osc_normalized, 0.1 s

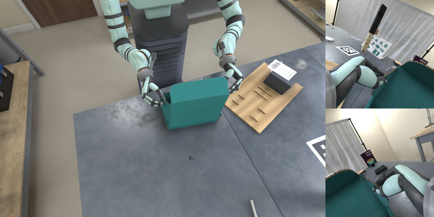R 612 -109 942, 72 65 -26, 67 -74 1, 0, tips 15 32 104, 16 43 104, 4 43 105. L 620 149 942, 68 -68 -26, -71 -71 0, 0, tips 14 -31 104, 18 -42 105, 1 -42 104. Base. Camera 928 -170 1483, -47 9 -88, 22 97 -2

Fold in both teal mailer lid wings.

[-0.015, 0.009, 0.012, 0.009, 0.003, 0.009, 0.99, 0.006, -0.062, 0.025, -0.006, 0.037, 0.019, 0.000, 0.031, 0.013, -0.014, -0.016, 0.003, -0.003, 0.009, -0.015, 1.00, -0.006, 0.075, 0.038, 0.000, -0.050, 0.025, -0.010, -0.040, 0.024, 0.000, 0.000, 0.000]
